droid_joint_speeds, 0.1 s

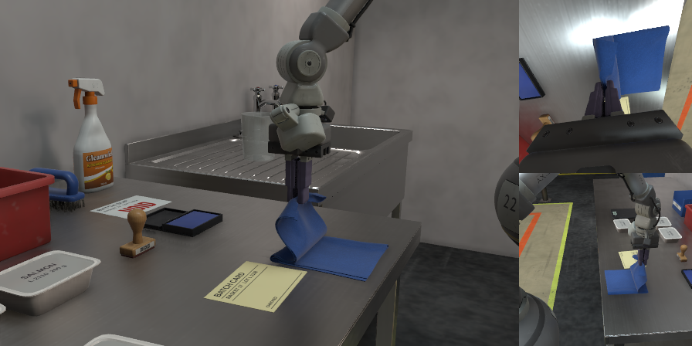R joints 17 50 8 93 -10 38 -51, 552 -108 97, -1 0 -100, -72 69 1, 8. Torso joints 270. Camera 904 722 340, -31 -92 -22, -95 32 1

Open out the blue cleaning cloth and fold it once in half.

[0.12, 0.51, 0.01, -0.82, -0.01, 0.31, -0.20, 0.95, 0.000]
